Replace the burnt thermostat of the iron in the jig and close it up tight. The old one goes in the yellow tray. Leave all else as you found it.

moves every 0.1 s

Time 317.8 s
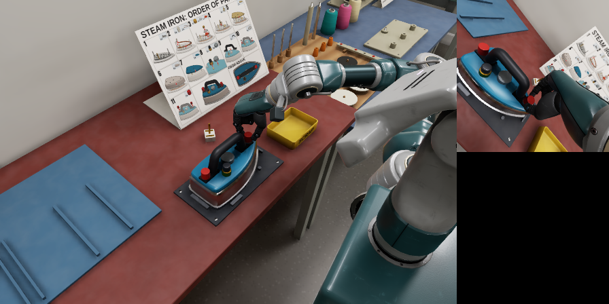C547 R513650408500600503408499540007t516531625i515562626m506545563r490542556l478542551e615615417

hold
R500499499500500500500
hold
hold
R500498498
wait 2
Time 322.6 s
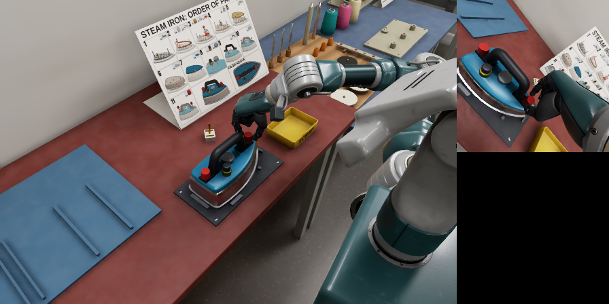C547 R513650408500600503408499540011t516529624i516565625m506543574r490540566l479539560e615615417

R500500499500519500500
R500500498500528501500
R500499498501530501500
R500499498501529500500
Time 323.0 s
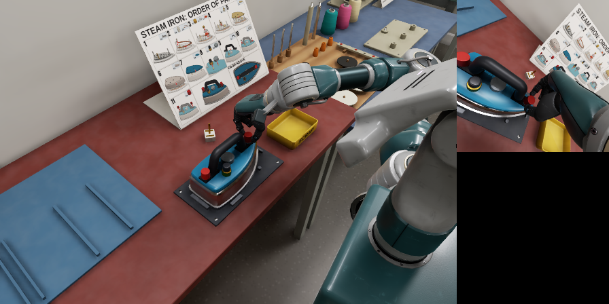C547 R513650408500600503428498569011t516529624i516565625m506543574r490540566l479539560e607614420

R499499498500529500500
R499500499500529500500
R500500499500530500500
R501500498500530500500
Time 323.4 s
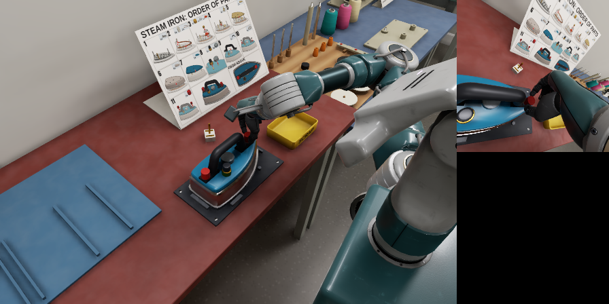C547 R513650408501600502465498593011t515529624i516565625m506543574r490540566l479539560e593611424

R500499498501526500500
R500499499501514500500
hold
hold
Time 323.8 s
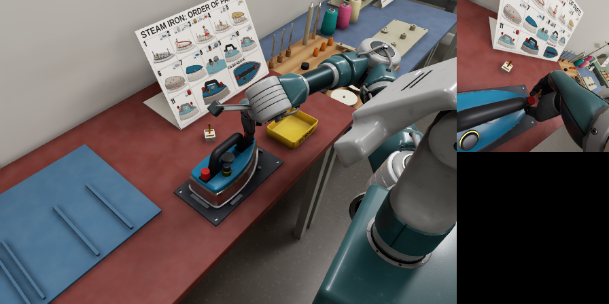C547 R513650408501600503488497599011t516528624i516565625m506543574r490540566l479539560e585611425

Rt499500500
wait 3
Rt500504500i500497500
Rt500505500
Rt500499500i500496500
Rt500499499i500496500
